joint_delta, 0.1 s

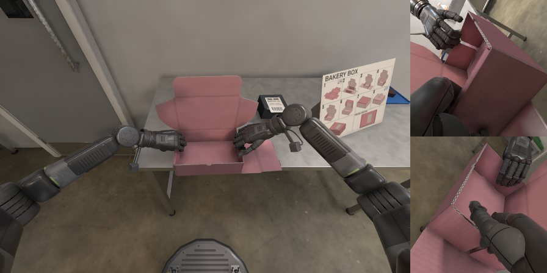R joints 43 41 -41 91 84 -75 -59, 473 -175 858, 11 2 -99, 4 100 2, 0, tips 64 95 80, 23 70 100, 5 73 105, -13 68 100, -31 61 87. L joints 44 45 -58 96 89 -42 -69, 490 117 835, 41 -18 -90, 1 98 -19, 4, tips 15 -39 122, 21 -58 124, 4 -59 124, -12 -60 121, -28 -62 109. Torso joints 310. Base. Head 0 48. Camera 82 1 1397, 65 0 -76, 0 -100 0

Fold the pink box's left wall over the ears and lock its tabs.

R501497490494490495503500t500500500i501501501m500500500r499500501l500500499 L490510476550344549582496t504494499i500501500m500503499r500504498l500503499 B500500500 E499499
